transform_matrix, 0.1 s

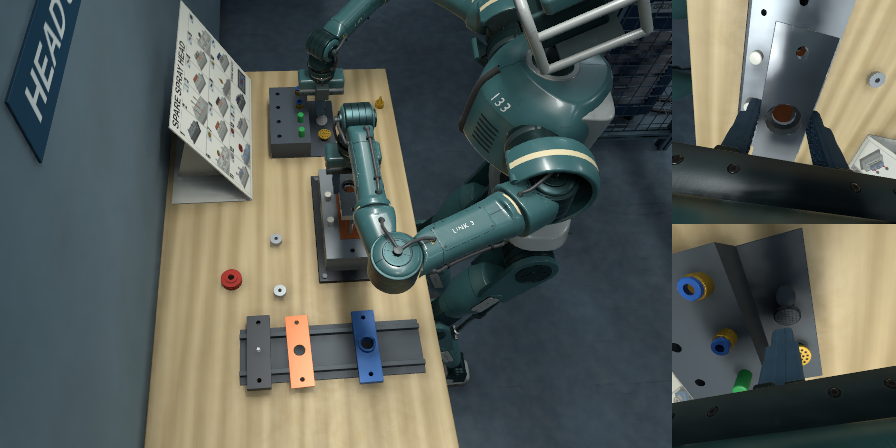R 461 -238 61, 0 0 -100, -99 -11 0, 0. L 388 84 155, 0 0 -100, 99 11 0, 48. Base. Camera 452 875 1179, -3 -56 -83, -100 -2 5
right matrix: 0.110 -0.994 -0.001 0.461 -0.994 -0.110 0.000 -0.238 0.000 0.001 -1.000 0.061; gripper: 0.000
left matrix: -0.107 0.994 0.000 0.388 0.994 0.107 0.004 0.084 0.004 0.000 -1.000 0.155; gripper: 0.048
base: 0.000 0.000 0.000

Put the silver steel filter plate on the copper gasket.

right matrix: 0.110 -0.994 -0.001 0.460 -0.994 -0.110 0.000 -0.237 0.000 0.001 -1.000 0.061
left matrix: -0.106 0.994 0.001 0.388 0.994 0.106 0.002 0.085 0.002 0.002 -1.000 0.153; gripper: 0.038
